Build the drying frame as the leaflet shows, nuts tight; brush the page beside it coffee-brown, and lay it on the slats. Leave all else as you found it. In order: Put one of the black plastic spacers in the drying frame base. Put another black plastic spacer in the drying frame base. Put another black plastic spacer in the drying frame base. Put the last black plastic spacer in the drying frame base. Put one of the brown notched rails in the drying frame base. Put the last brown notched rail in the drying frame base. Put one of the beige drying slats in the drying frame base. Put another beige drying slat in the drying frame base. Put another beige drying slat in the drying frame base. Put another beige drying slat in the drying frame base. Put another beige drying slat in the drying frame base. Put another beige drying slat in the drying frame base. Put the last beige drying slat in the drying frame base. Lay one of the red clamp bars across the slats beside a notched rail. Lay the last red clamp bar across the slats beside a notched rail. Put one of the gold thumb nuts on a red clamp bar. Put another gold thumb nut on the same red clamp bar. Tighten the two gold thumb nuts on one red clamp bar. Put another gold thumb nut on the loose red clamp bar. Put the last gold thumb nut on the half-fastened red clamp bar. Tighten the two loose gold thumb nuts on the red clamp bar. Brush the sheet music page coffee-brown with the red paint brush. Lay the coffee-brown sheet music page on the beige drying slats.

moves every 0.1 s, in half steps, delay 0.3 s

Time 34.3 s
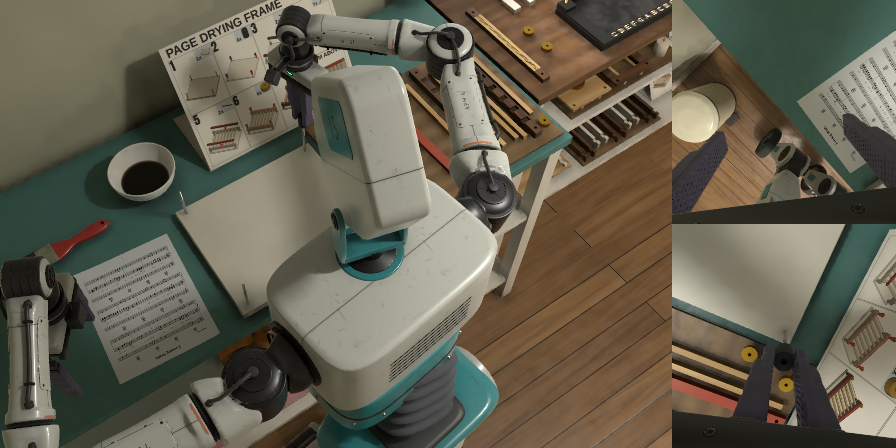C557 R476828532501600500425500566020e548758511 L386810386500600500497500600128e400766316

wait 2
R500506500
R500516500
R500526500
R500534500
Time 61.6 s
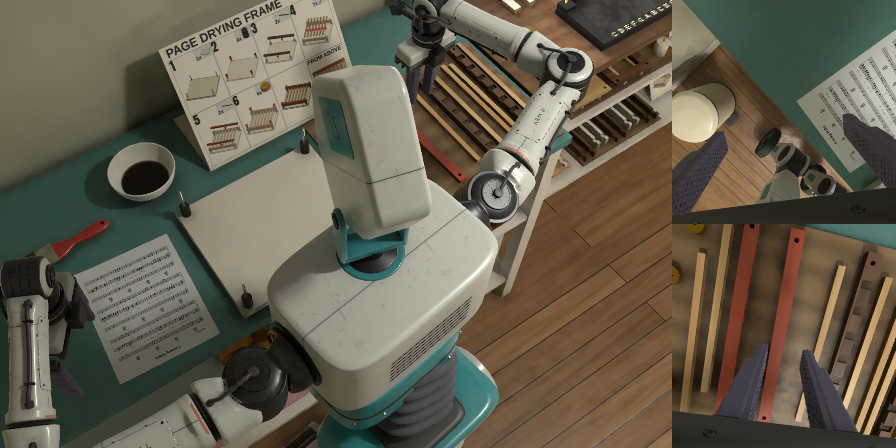C557 R543827550498600502579500561037e601763499 L386810386500600500497500600128e400766316

R545500520499504497500
R522500510
hold
hold
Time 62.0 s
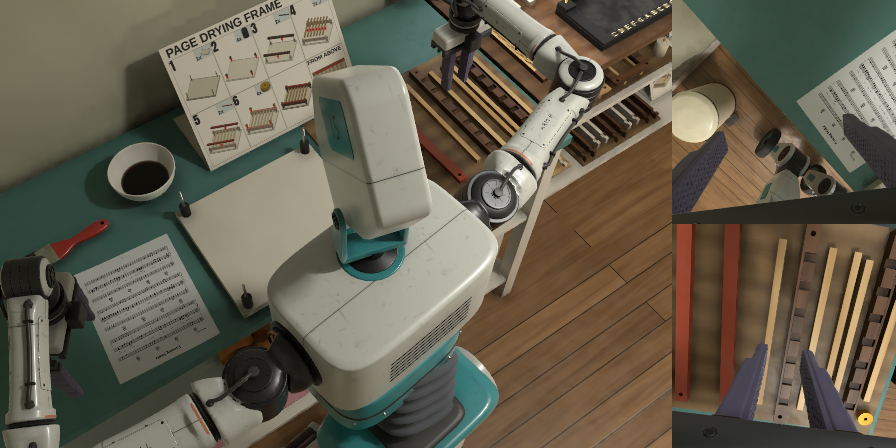C557 R562827558499600500583501556037e605765496 L386810386500600500497500600128e400766316

R497500501
hold
hold
hold
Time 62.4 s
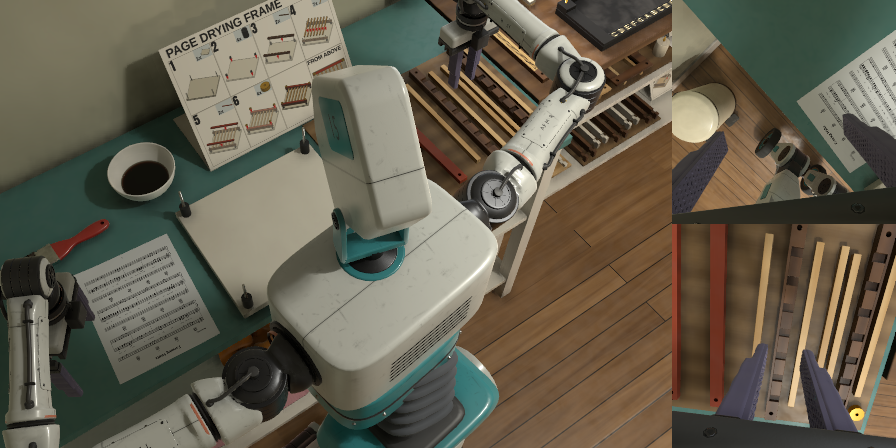C557 R565827559500600500583500556037e605765496 L386810386500600500497500600128e400766316

R497500501
hold
hold
hold
R500500500500500500493
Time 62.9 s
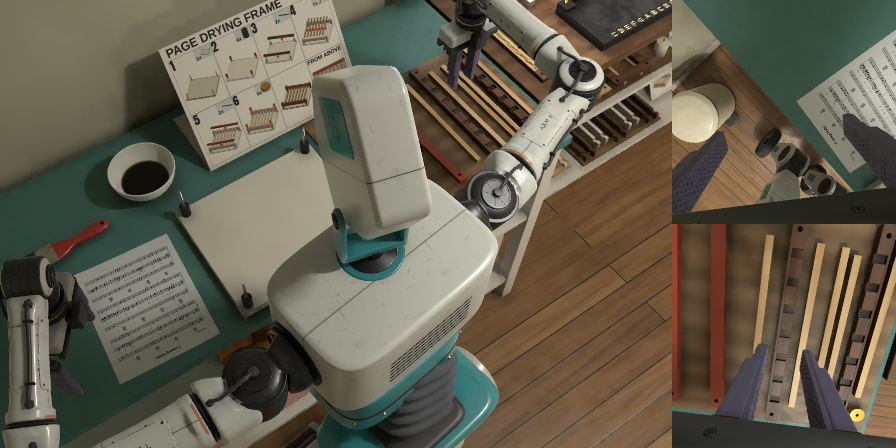C557 R565827560500600500583500556037e605765496 L386810386500600500497500600128e400766316

hold
hold
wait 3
R500506500
R501516498
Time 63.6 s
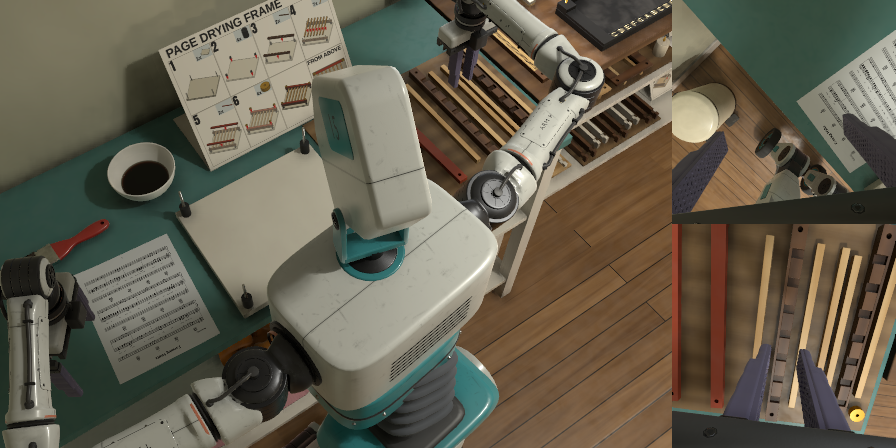C557 R565827560500600500583500556030e605765496 L386810386500600500497500600128e400766316

R501534498
R500554500
R500572500
R500582500
R500578500502500501500
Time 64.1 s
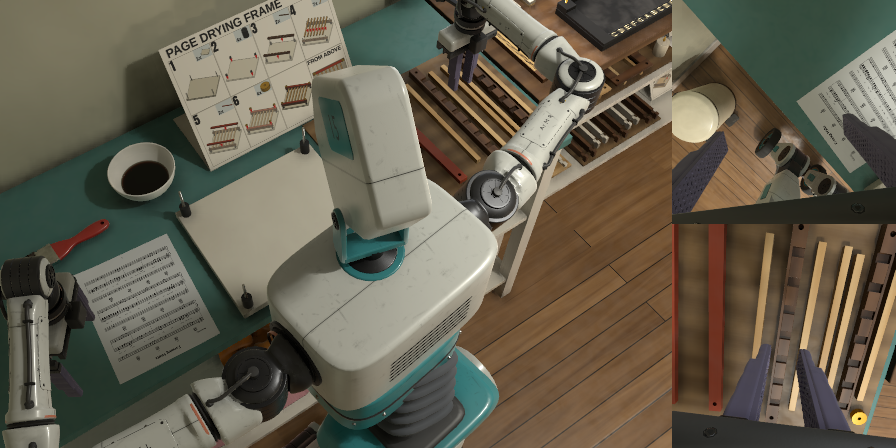C557 R565831559500600500583500556030e605765496 L386810386500600500497500600128e400766316

R501566498e493504503
R500550500e492500505
R502534501e493502503
R500520500e497504501
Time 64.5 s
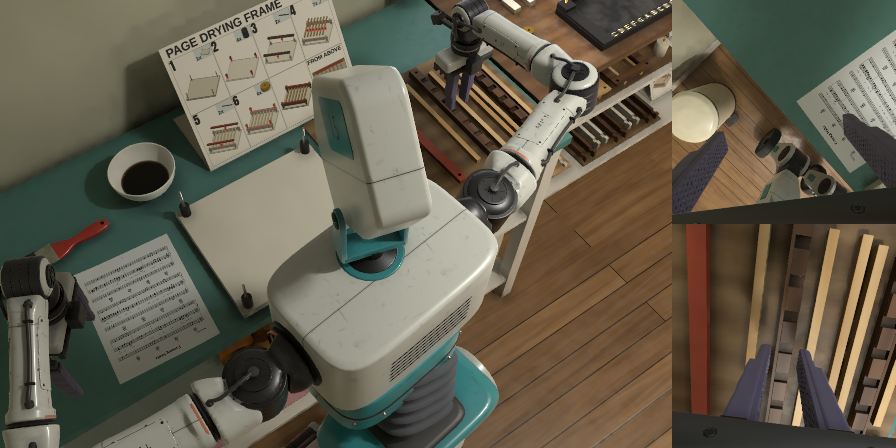C557 R565848559500600500583500556030e604768497 L386810386500600500497500600128e400766316

hold
R500500500
hold
hold
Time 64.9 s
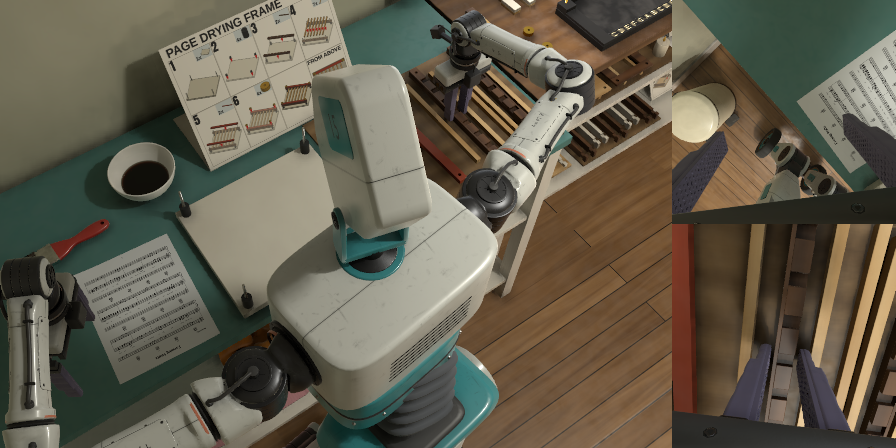C557 R565856559500600500583500556030e603768498 L386810386500600500497500600128e400766316

hold
R500500500500500500483
hold
hold
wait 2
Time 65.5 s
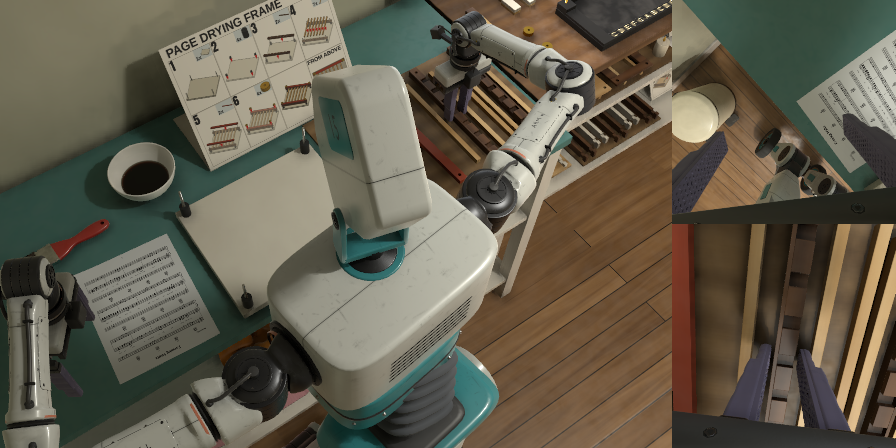C557 R565856559500600500583500556030e603768498 L386810386500600500497500600128e400766316

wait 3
R500484500
R498462499
R497432501500494500500
R498410499500486500500
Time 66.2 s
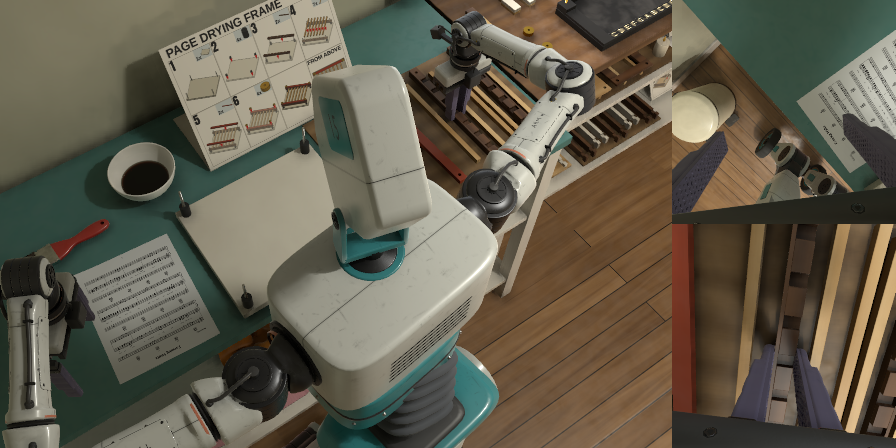C557 R565856559500600500583500556022e603768498 L386810386500600500497500600128e400766316

R492404487500476500500
R480414472498468499500
R463436454498464499500
R448460437498464499500
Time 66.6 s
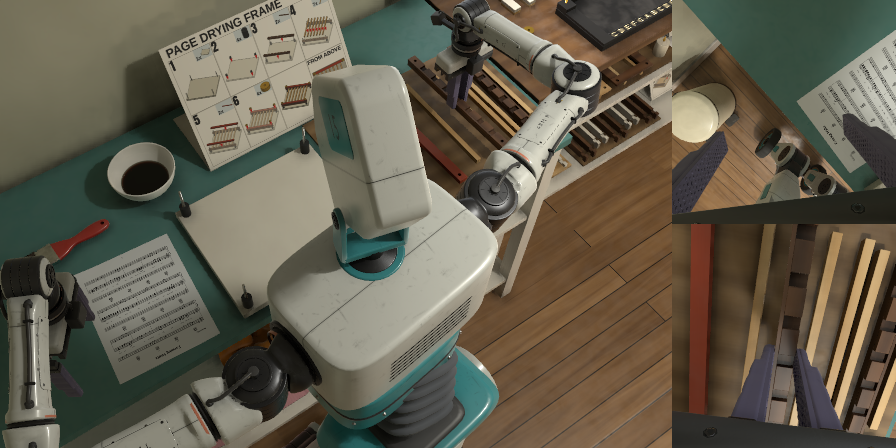C557 R565843559500600501580500560022e605767496 L386810386500600500497500600128e400766316

R438480424500466500500
R432494417497468501500
R429502415497468501500
R428502413497468501500
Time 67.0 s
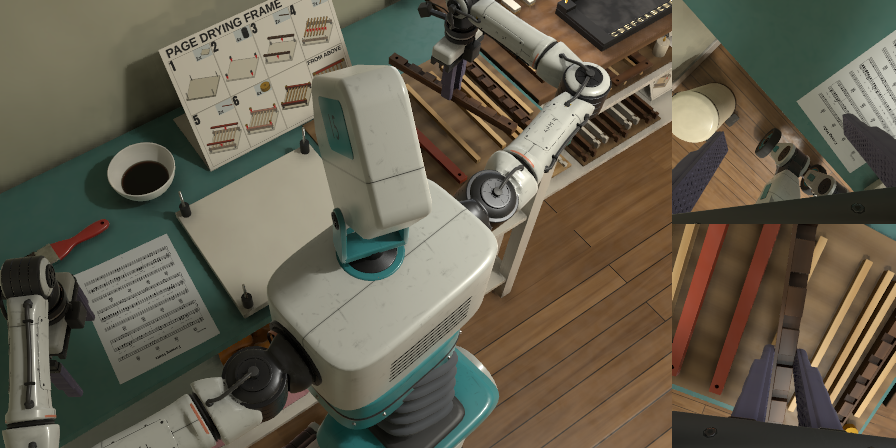C557 R557828550500600501562499578022e608766494 L386810386500600500497500600128e400766316

R428500413499468502500e487488508
R430500414499468502500e479484515
R429502415497468501500e471480522
R429502415497468501500
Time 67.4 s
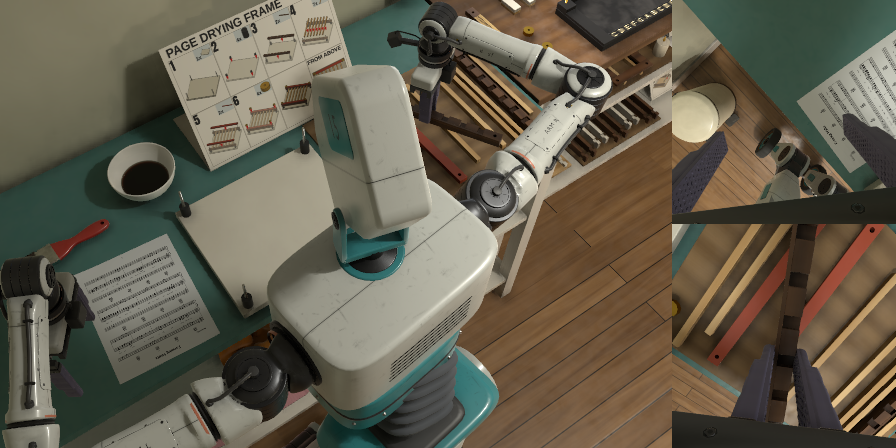C557 R543827532500600501541499591022e608766494 L386810386500600500497500600128e400766316

R429500415499468502500
R430500414499468502500
R430500414497468501500
R430500414497468501500e419468533
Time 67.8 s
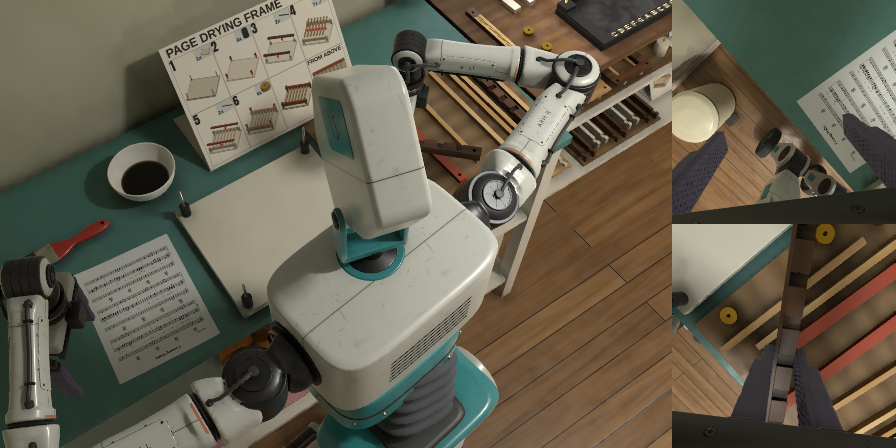C557 R528827513500600501518499598022e601762498 L386810386500600500497500600128e400766316

R427500414499468502500e411466530
R429500415499468502500e404468526
R430500414497468501500
R429500415499468502500
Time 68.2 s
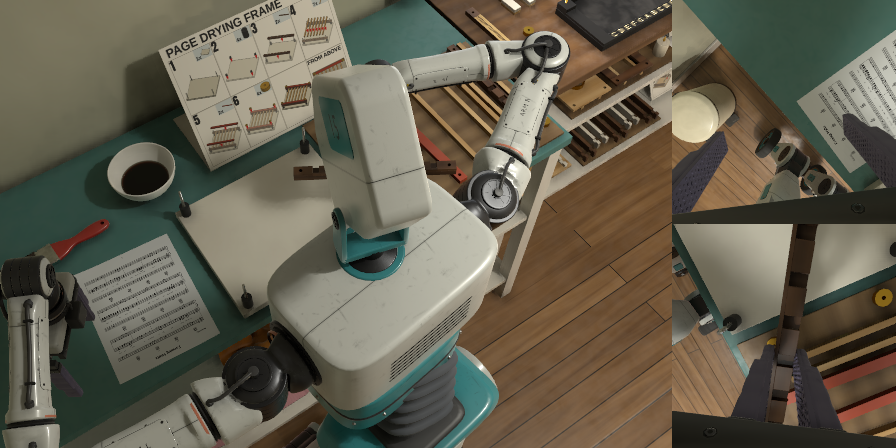C557 R513828494500600501493499600022e587756506 L386810386500600500497500600128e400766316

R429500415499468502500
R429500415497468501500
R434502421497468501500e392484487
R444506432499470502500
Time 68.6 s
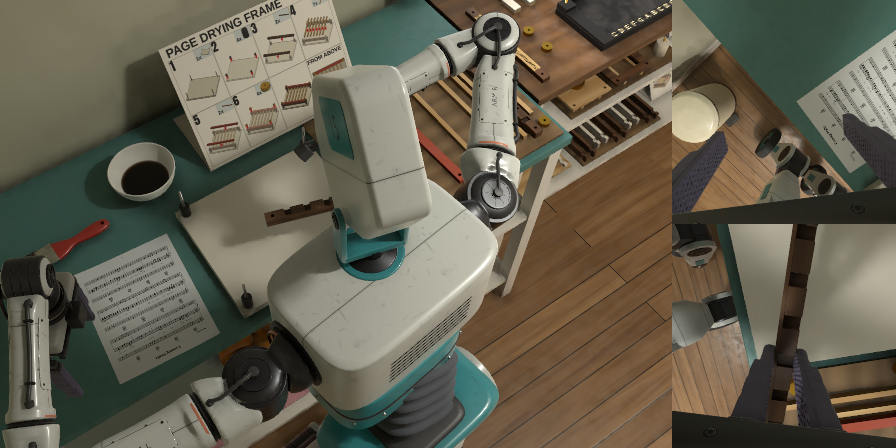C557 R498828475500600501469499595022e563750510 L386810386500600500497500600128e400766316

R460512452499480502500
R475516472499490502500
R489510488
hold
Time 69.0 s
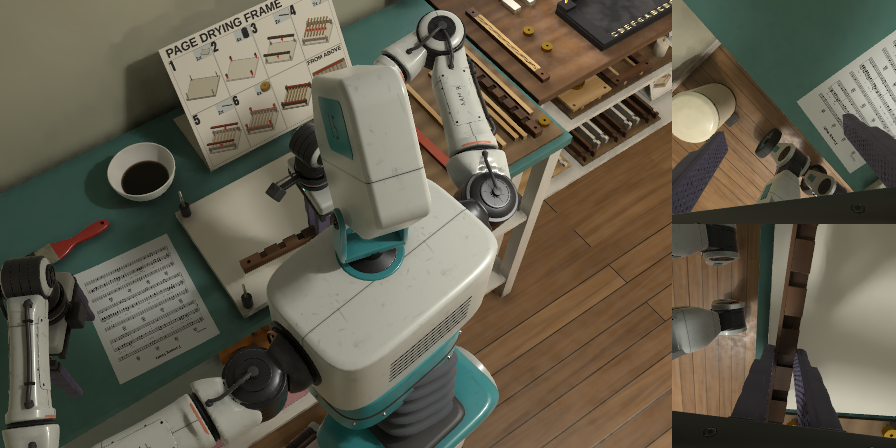C557 R484828458501600501448500585022e539747507 L386810386500600500497500600128e400766316

R498500499
hold
hold
R501508503
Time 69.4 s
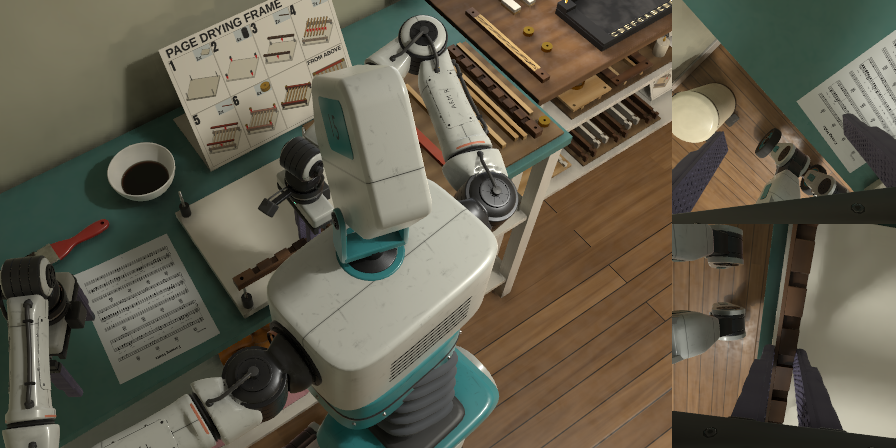C557 R481831454500600500444500583022e534748506 L386810386500600500497500600128e400766316

R501516503
R500524500
R501532498
R501548498
R500556500
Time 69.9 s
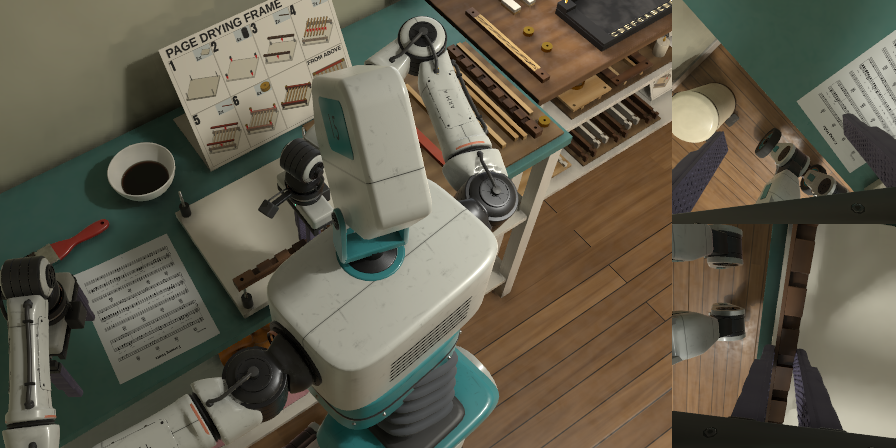C557 R481832455500600500444500583022e534749506 L386810386500600500497500600128e400766316

R500546500
R501528498
R500512500
hold
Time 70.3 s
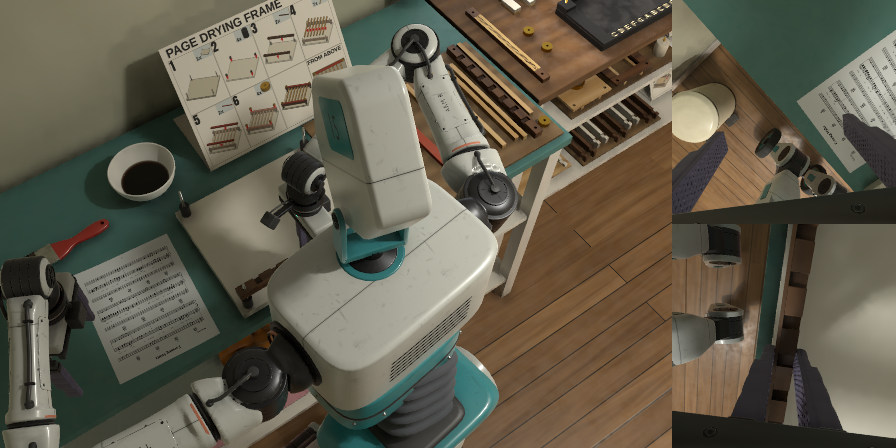C557 R481842454500600500444500583022e531754507 L386810386500600500497500600128e400766316

hold
R500504500500500500515
hold
hold
hold
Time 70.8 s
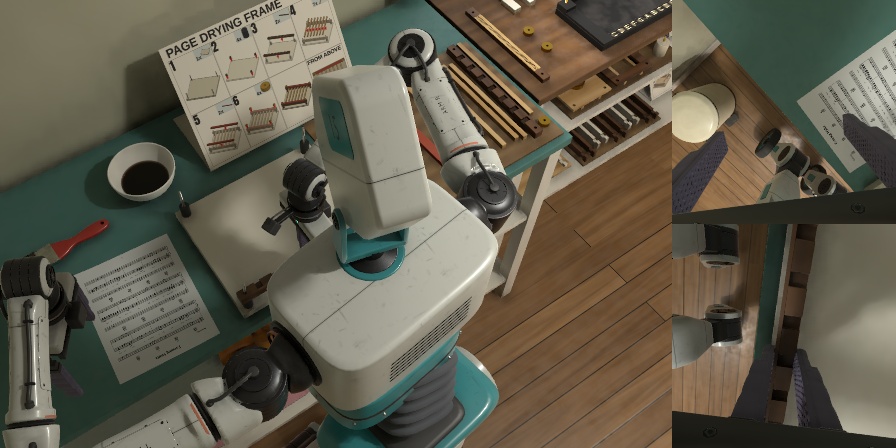C557 R481846454500600500444500583022e531757507 L386810386500600500497500600128e400766316

hold
hold
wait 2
R502498501
hold
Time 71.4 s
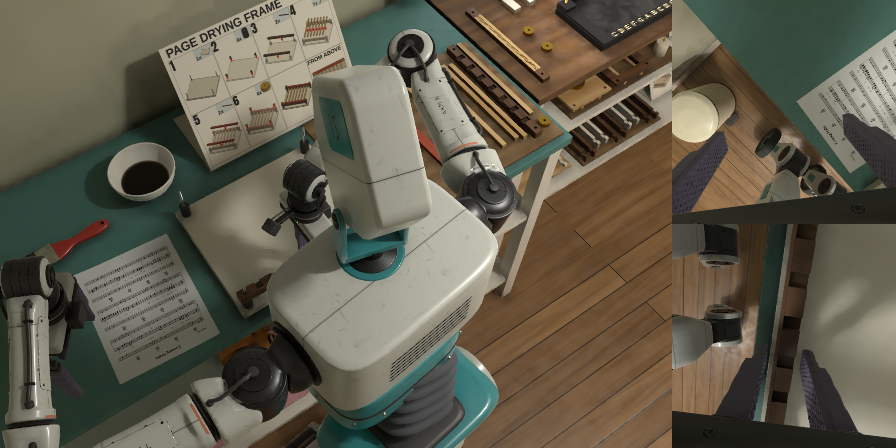C557 R481846454500600500444500583037e531757507 L386810386500600500497500600128e400766316

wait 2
R500484500
R502462501500502500504
R509440508500510500500e526460500
R520428520500518500500
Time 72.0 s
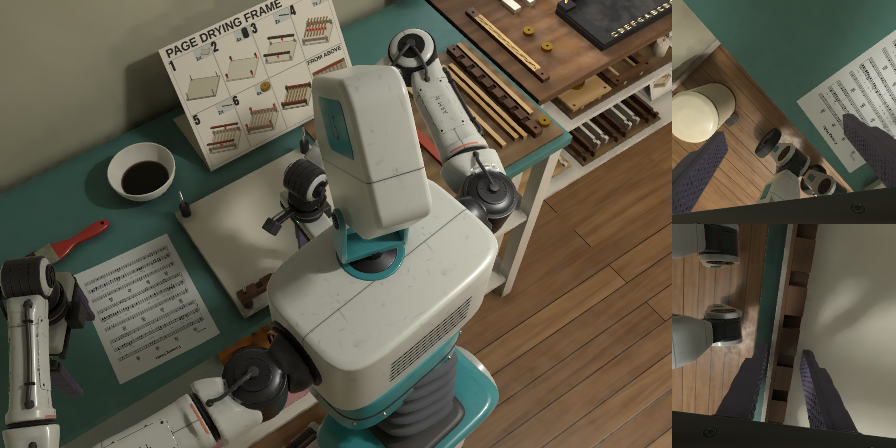C557 R481846454500600500444500583037e531757507 L386810386500600500497500600128e400766316

R539442542500524500500
R559466563498528499497
R573484574498530499500
R577494579501530498500
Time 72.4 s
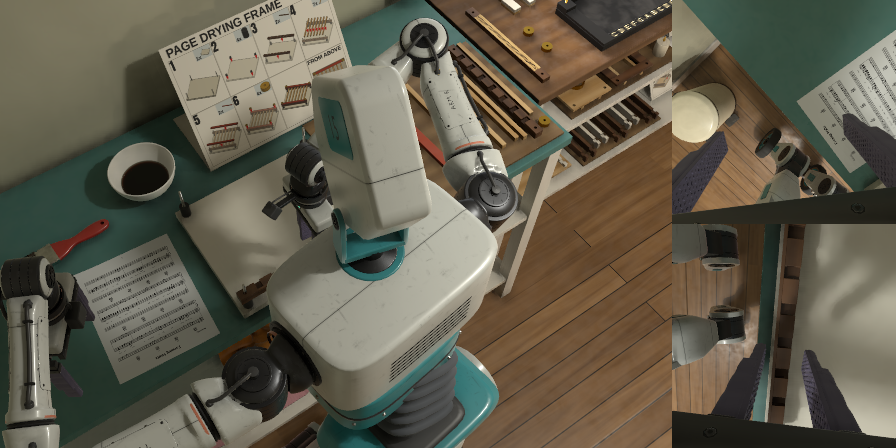C557 R483834457499600500450499587041e537750507 L386810386500600500497500600128e400766316

R577498579501530498507e620516492
R576498581501530498500e619518482
R578498582501530498500e613526473
R578498582501530498500e606532466
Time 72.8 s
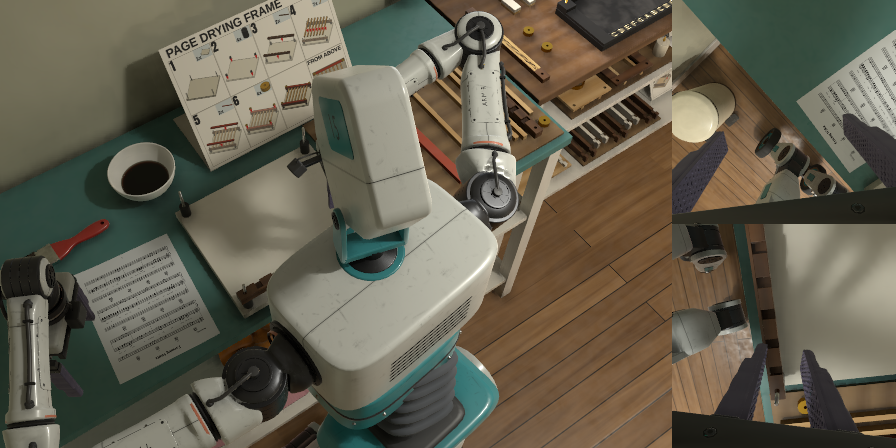C557 R498829472499600499470500595038e562751510 L386810386500600500497500600128e400766316

R578498582501530498500e597536461
R578498582502530497500e587534459
R580498583502530497500
R579498585501530498500
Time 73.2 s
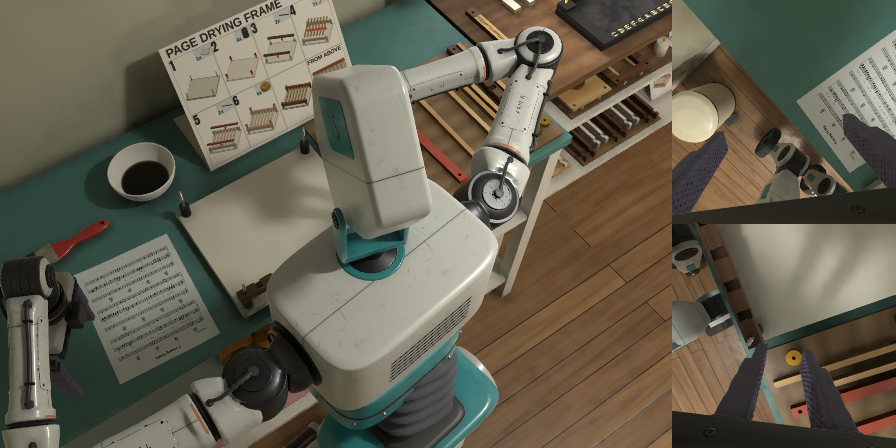C557 R514828490499600499493501600038e589756505 L386810386500600500497500600128e400766316

R577498584501530498500
R577498584502530497500
R578498582502530497500
R580496583501530498500
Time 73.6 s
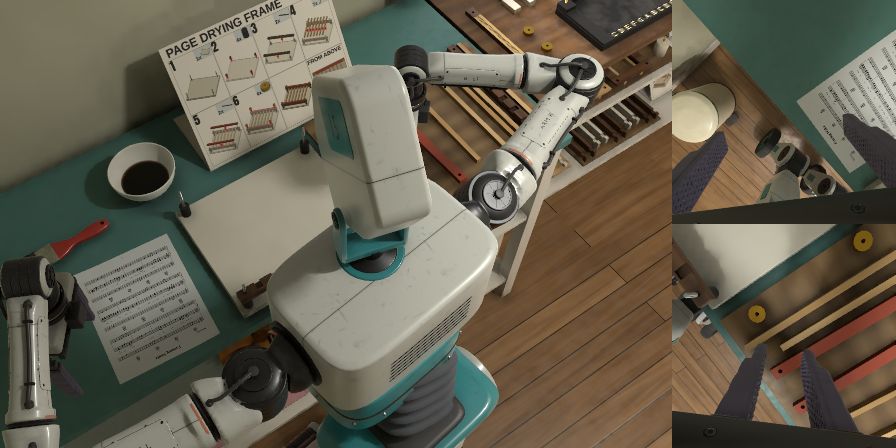C557 R531828507499600499515501599038e606764495 L386810386500600500497500600128e400766316

R580496583501530498500
R577498584501530498500
R577498584502530497500
R578498582502530497500
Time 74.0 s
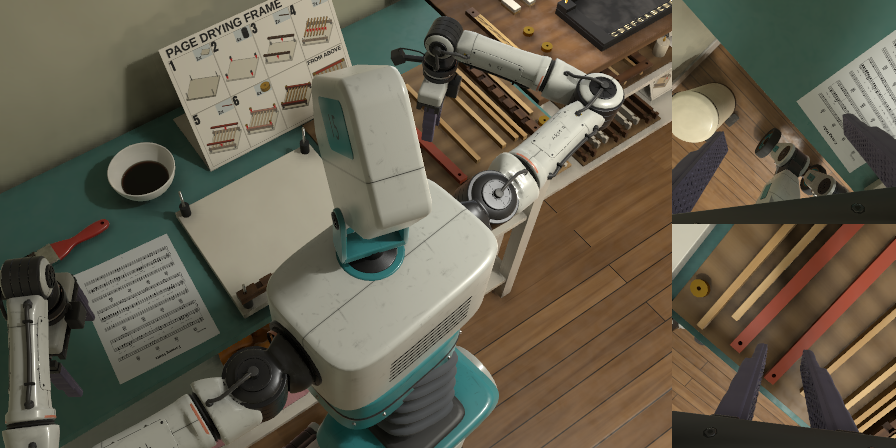C557 R548827525499600499537501593038e613768489 L386810386500600500497500600128e400766316

R578496582503530499500
R577496584503530499500
R576498585502530497500
R576498585502528497500
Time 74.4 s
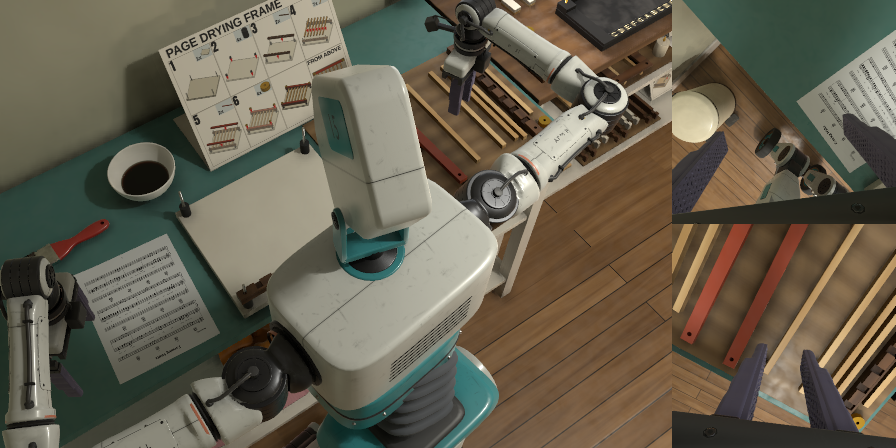C557 R564827543499600499557501582038e614769488 L386810386500600500497500600128e400766316

R573496581501528498500e465478532 Le502500501
R569496574503526499500e455474535
R550496559504518498500
R533496541503510495500
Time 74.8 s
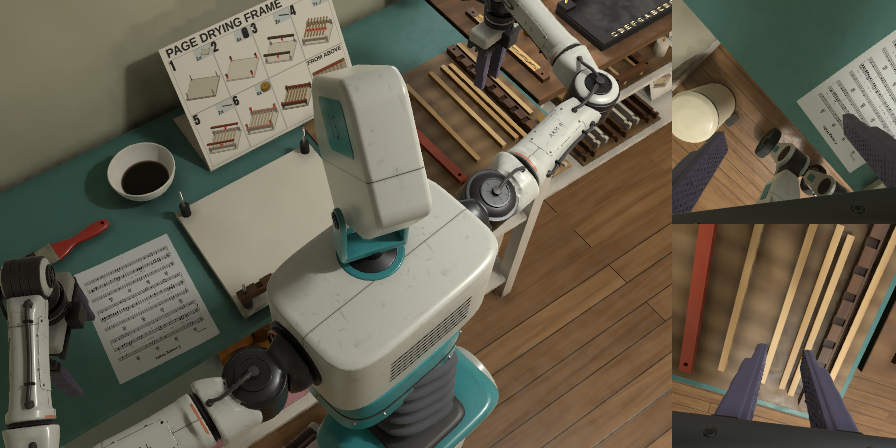C557 R581826560499600499574501567038e610767492 L386810386500600500497500600128e400766316

R515498521502504497500
hold
hold
hold
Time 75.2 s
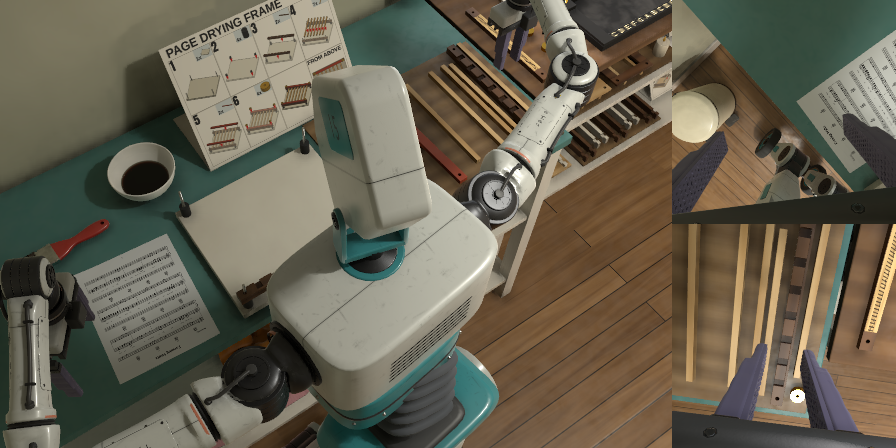C557 R593826573499600499583501556038e601763498 L386810386500600500497500600128e400767316

hold
R501510503
R501522503
R500544500
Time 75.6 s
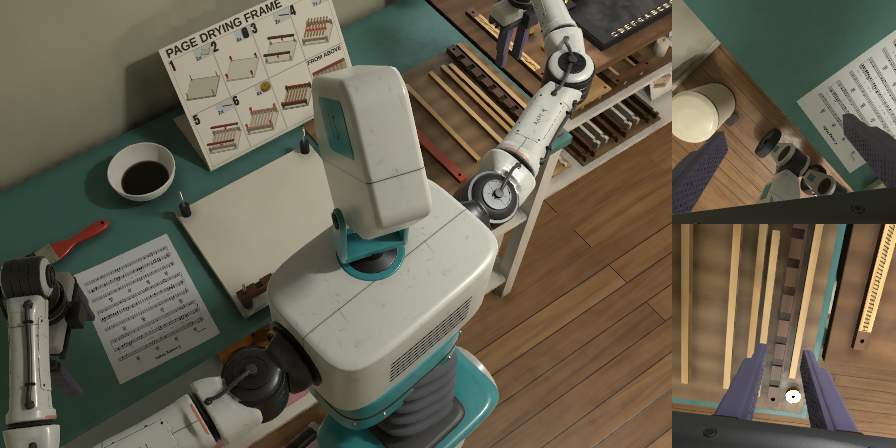C557 R593826573500600500583500555038e601762499 L386810386500600500497500600128e400767316

R500562500
R500576500
R499582502502502501500
R500576500
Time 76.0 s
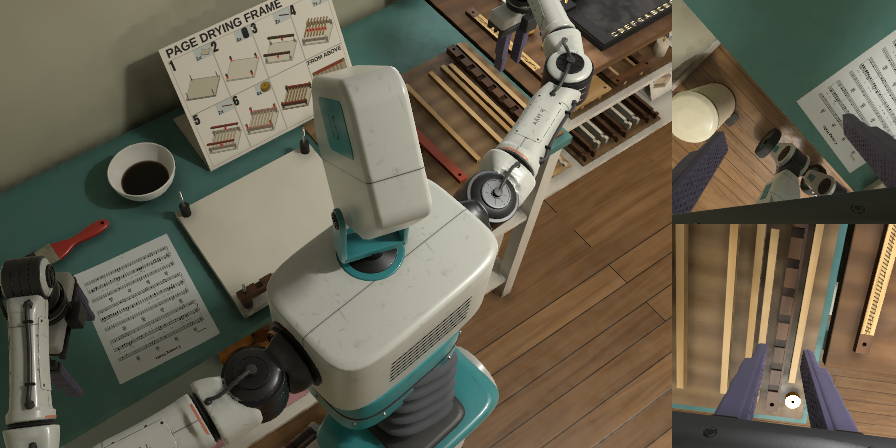C557 R593831574500600500583500555038e601764499 L386810386500600500497500600128e400767316

R500562500
R499542502
R499526502
R500512500
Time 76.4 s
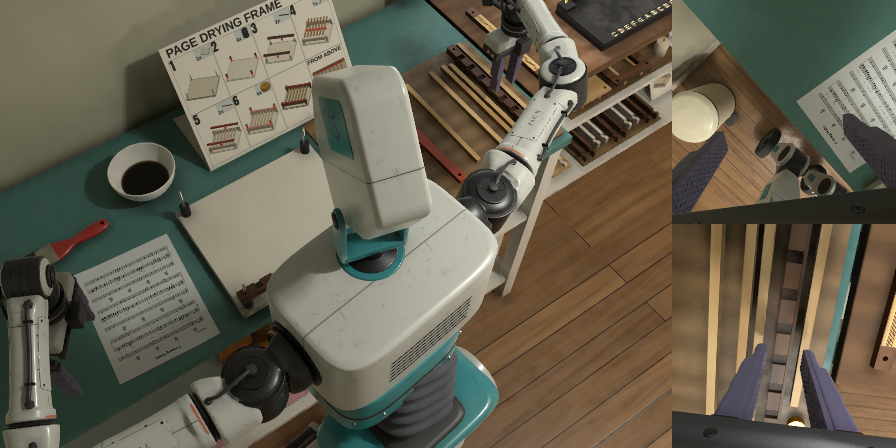C557 R593848574500600500584500555038e600768500 L386810386500600500497500600128e400767316

hold
hold
R500500500
R500500500500500500474
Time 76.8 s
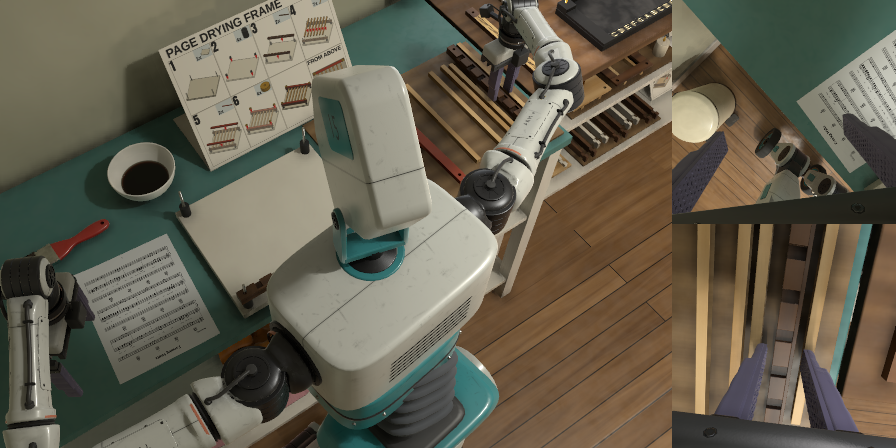C557 R593854574500600500584500555038e598769501 L386810386500600500497500600128e400767316

hold
hold
hold
hold
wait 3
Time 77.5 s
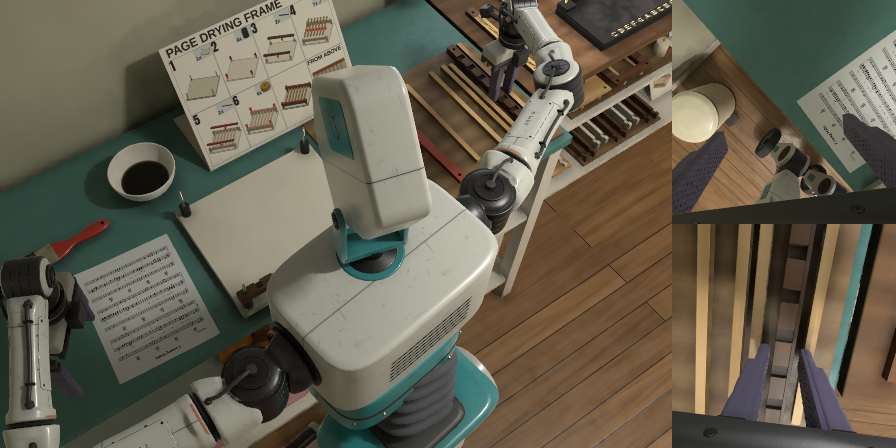C557 R593854574500600500584500555022e599769501 L386810386500600500497500600128e400767316

R500484500
R500464500
R500436500500494500500
R497412498500488500500
R486404493500478500500
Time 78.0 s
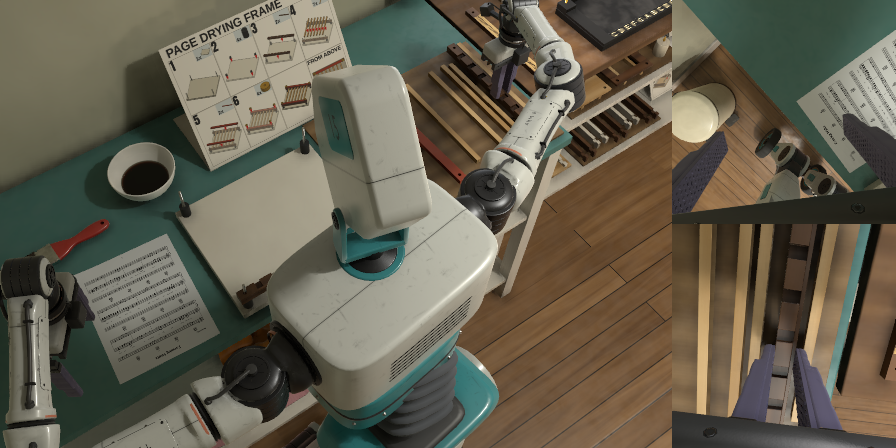C557 R593852574500600500584500555021e599769500 L386810386500600500497500600128e400767316

R470410488498470499500
R443434477498468499500
R420458469500468500500
R409480464500470500500
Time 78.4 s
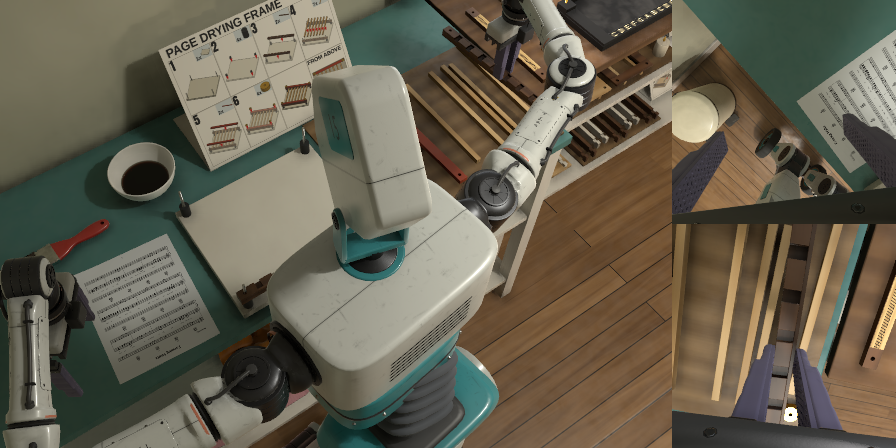C557 R591834573500600501576500565021e602766498 L386810386500600500497500600128e400767316

R402494460497472501500e496488499
R399502458497472501500e491488506
R398500459499472502500
R400500459499472502500
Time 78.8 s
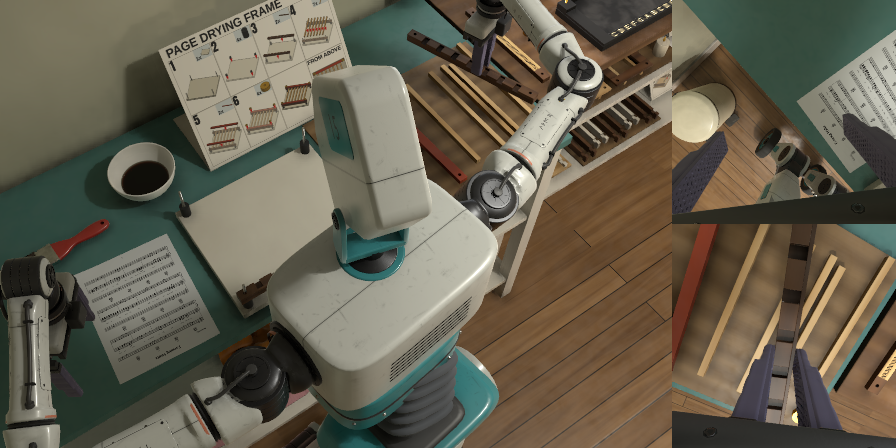C557 R574826566501600501559499581021e604764497 L386810386500600500497500600128e400767316

R399500461499472502500
R399500461499474502500
R399500461499474502500
R401498462499472502500
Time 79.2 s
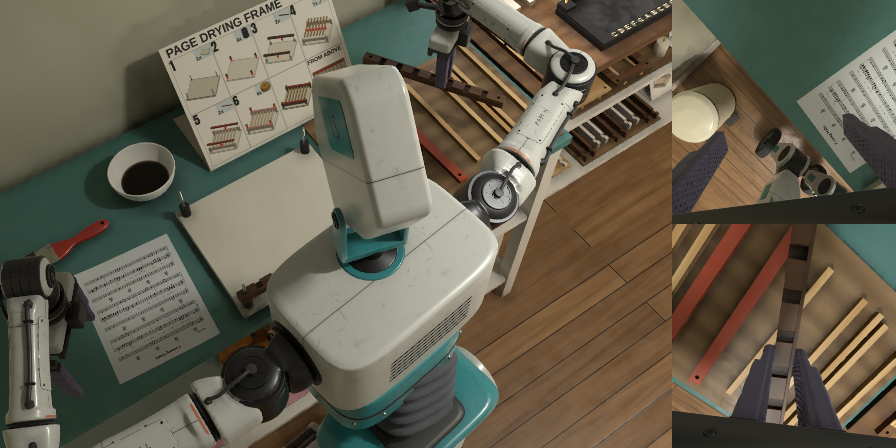C557 R552826557501600501541499591021e601762499 L386810386500600500497500600128e400767316

R402500460499472502500e451482523
R400500459499472502500e448478521
R399498461501472503500
R399498461502472501500
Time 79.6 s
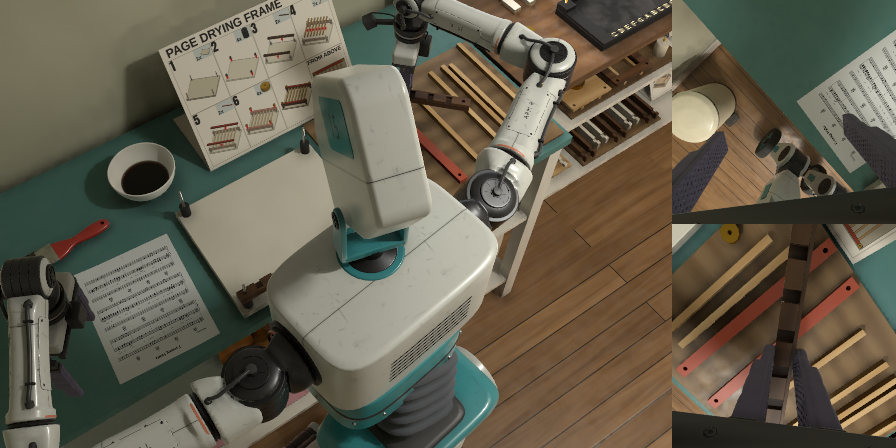C557 R530826548500600500521500598021e593760503 L386810386500600500497500600128e400767316

R399500461500474500500
R401500462499474502500
R401500462499472502500
R402500460499472502500e418488509
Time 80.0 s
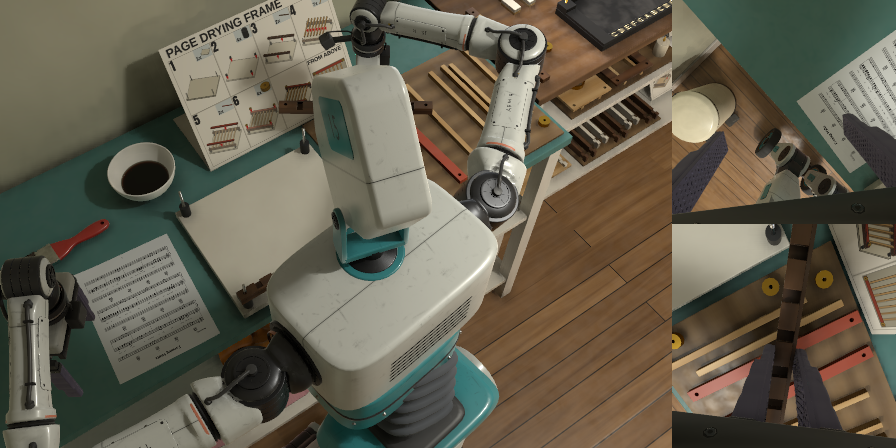C557 R508826539500600501500499600021e579756508 L386810386500600500497500600128e400767316

R400498459502472501500
R401498462502472501500
R401500462499472502500
R401500462499474502500
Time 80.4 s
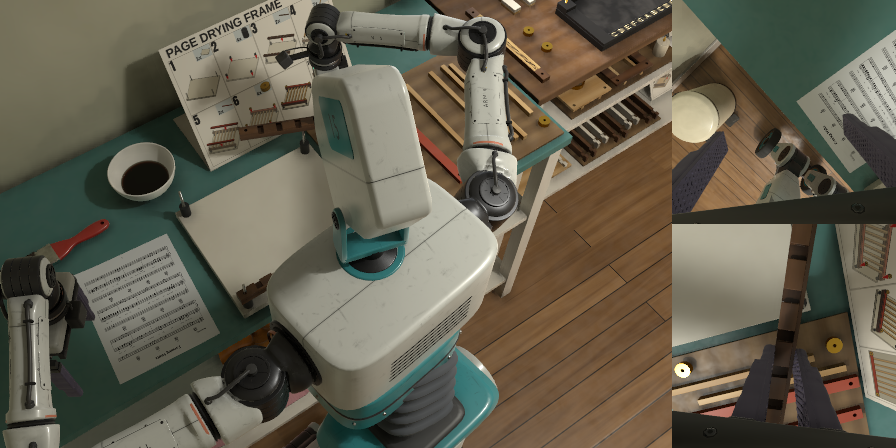C557 R487826530500600500479500598021e562754511 L386810386500600500497500600128e400767316

R402500460502472501500
R407502463502470501500
R416506467501472503500
R440512475501482503500
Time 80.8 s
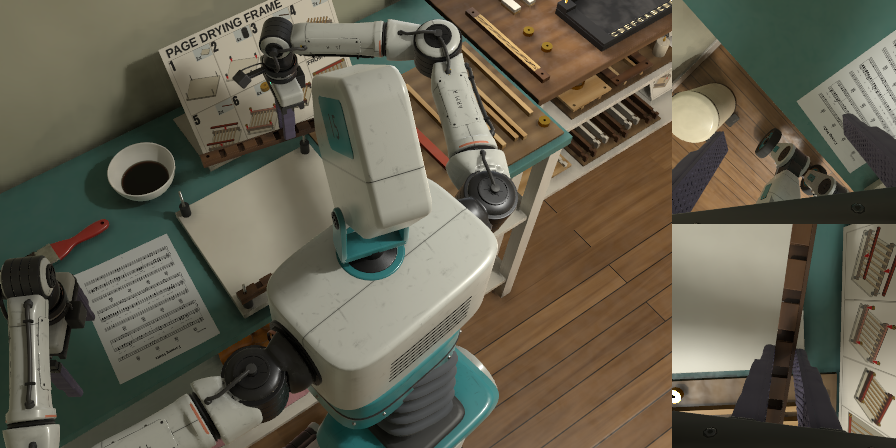C557 R465826521500600499459501591021e542754509 L386810386500600500497500600128e400767316

R464514486
R484510495
hold
hold
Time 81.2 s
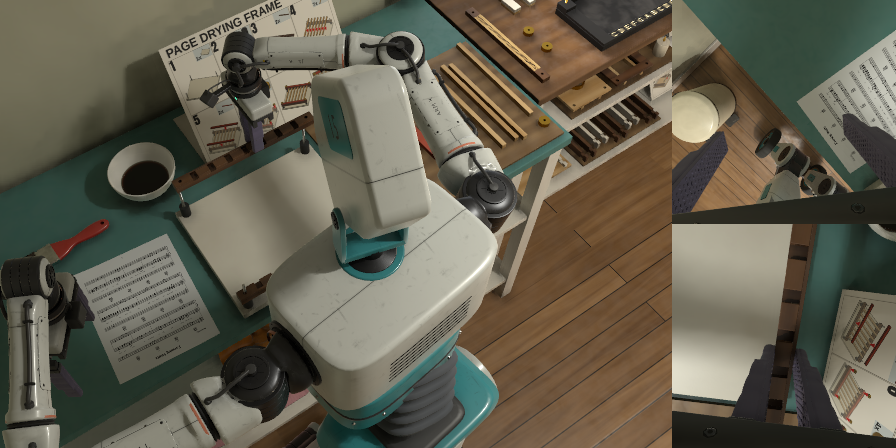C557 R450828514500600500445500583021e525756504 L386810386500600500497500600128e400767316

R500498500500498500500
hold
hold
R502504501
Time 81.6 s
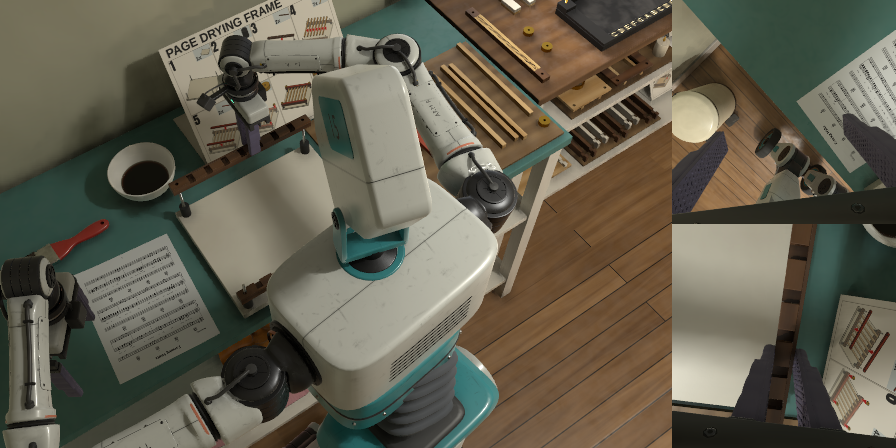C557 R449829514499600500445500583021e523757504 L386810386500600500497500600128e400767316

R503510502
R502516501
R500520500
R500530500
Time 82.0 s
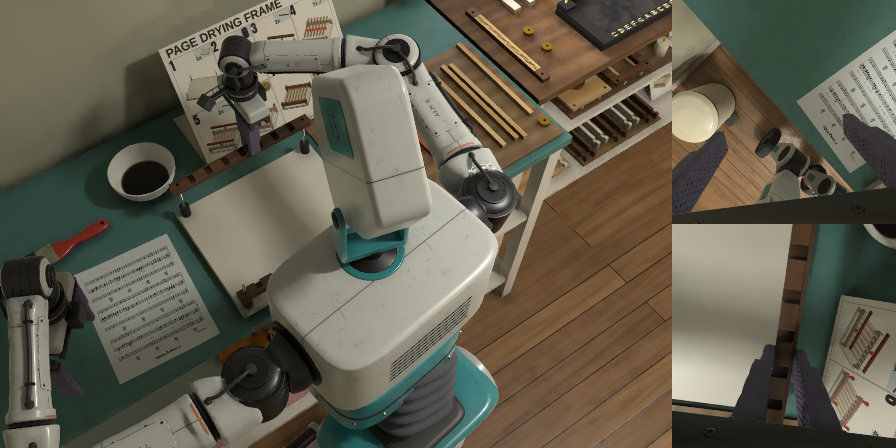C557 R449829514500600500444500583021e523757504 L386810386500600500497500600128e400767316

R500540500
R499546502
R499546502e496518499
R500534500e496508499
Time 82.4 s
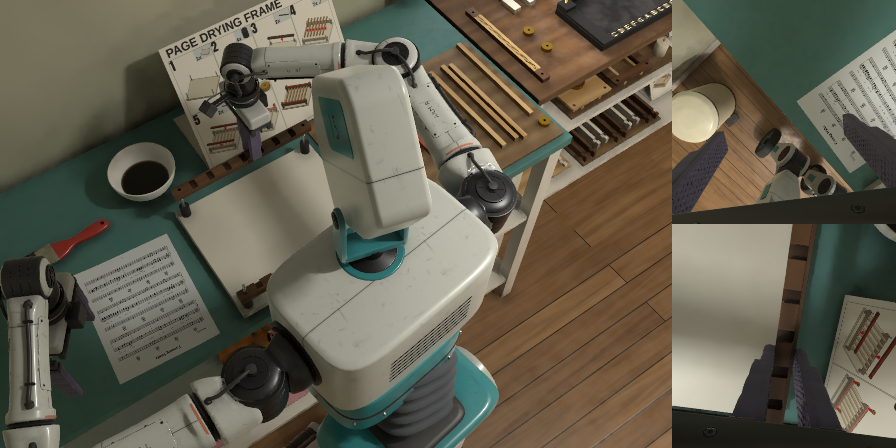C557 R449835514500600500444500583021e523759504 L386810386500600500497500600128e400767316

R500520500
R500508500
hold
hold
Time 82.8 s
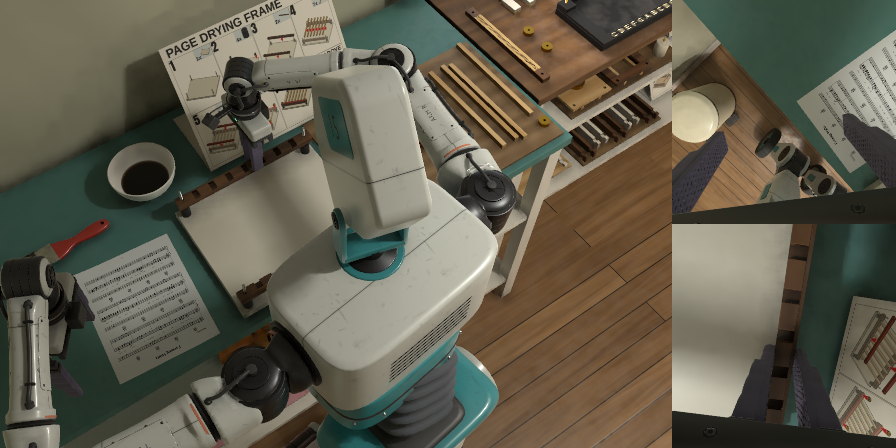C557 R449843514500600500444500583021e522763504 L386810386500600500497500600128e400767316

R502502501498500499515
hold
hold
R500502500
hold
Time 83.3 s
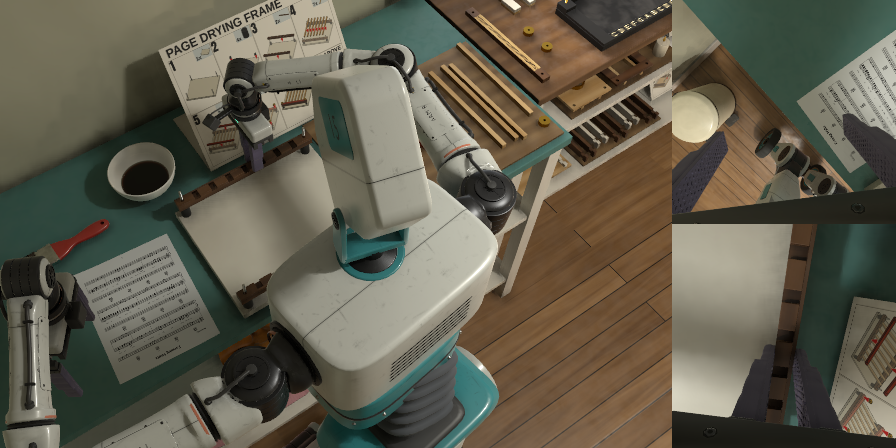C557 R449844514499600499444500583021e522763504 L386810386500600500497500600128e400767316

hold
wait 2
R500484500
R500468500500498500500
R506454502502490501500
